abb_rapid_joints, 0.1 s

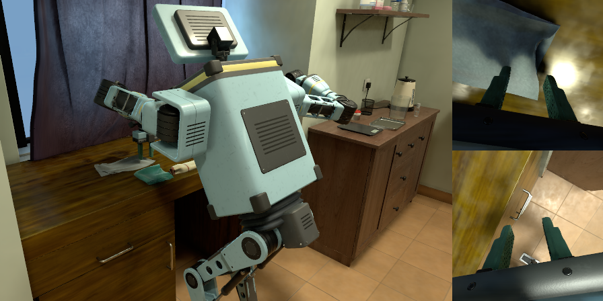R joints 141 125 -93 121 76 -98 43, 242 -632 932, 17 -20 -97, -76 -65 0, 40. L joints 127 7 -119 76 104 -67 65, 553 35 790, 0 5 -100, 1 -100 -5, 45. Torso joints 366. Base. Camera -730 878 1399, 64 -68 -36, -72 -69 4
T_ROB_R: MoveAbsJ [140.6,124.8,-92.6,121.4,76.5,-97.6,43.4], vmax, fine, tool0;
T_ROB_R: g_MoveTo 39.9;
T_ROB_L: MoveAbsJ [127.0,6.6,-119.3,75.7,103.7,-67.4,65.0], vmax, fine, tool0;
T_ROB_L: g_MoveTo 45.5;
Set_torso [366.2];
Set_base [0.0,0.0,0.0];

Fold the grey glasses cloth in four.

T_ROB_L: MoveAbsJ [125.8,6.4,-119.5,75.1,103.0,-66.8,64.9], vmax, fine, tool0;
